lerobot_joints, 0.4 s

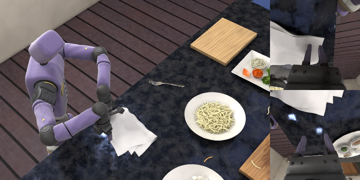R joints 138 75 -123 108 -77 97 -14, 312 -302 154, -1 0 -100, 71 -71 0, 50. L joints 91 -2 -97 89 87 -82 -63, 302 -98 32, 0 -2 -100, -43 90 -2, 19. Torso joints 394. Camera 503 -1168 1440, -3 66 -75, 100 -3 -6
{"right_j1.pos": 138.3, "right_j2.pos": 75.0, "right_j3.pos": -123.0, "right_j4.pos": 108.1, "right_j5.pos": -77.1, "right_j6.pos": 96.7, "right_j7.pos": -14.3, "right_grip.pos": 73, "left_j1.pos": 90.8, "left_j2.pos": -2.0, "left_j3.pos": -96.9, "left_j4.pos": 88.6, "left_j5.pos": 86.6, "left_j6.pos": -81.9, "left_j7.pos": -63.5, "left_grip.pos": 28, "t1.pos": 394.4}

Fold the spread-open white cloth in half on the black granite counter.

{"right_j1.pos": 138.2, "right_j2.pos": 75.1, "right_j3.pos": -123.1, "right_j4.pos": 108.1, "right_j5.pos": -77.1, "right_j6.pos": 96.7, "right_j7.pos": -14.4, "right_grip.pos": 73, "left_j1.pos": 88.8, "left_j2.pos": -1.9, "left_j3.pos": -98.4, "left_j4.pos": 88.2, "left_j5.pos": 84.7, "left_j6.pos": -80.2, "left_j7.pos": -63.1, "left_grip.pos": 83, "t1.pos": 394.6}
